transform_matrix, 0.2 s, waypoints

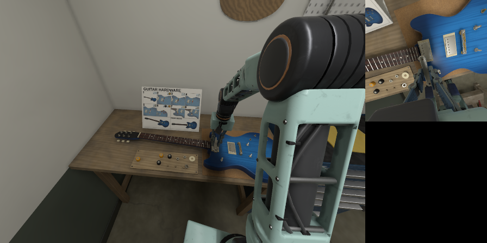R 471 98 141, -1 0 -100, 12 -99 0, 17. Base. Head 15 42. Camera 1 157 688, 72 19 -67, 26 -97 0
matrix: 0.993 0.116 -0.005 0.471 0.116 -0.993 0.002 0.098 -0.005 -0.003 -1.000 0.141; gripper: 0.017
base: 0.000 0.000 0.000
head: 0.262 0.733

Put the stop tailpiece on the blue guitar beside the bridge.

matrix: 0.994 0.107 -0.003 0.485 0.107 -0.994 -0.006 0.057 -0.004 0.006 -1.000 0.141; gripper: 0.010
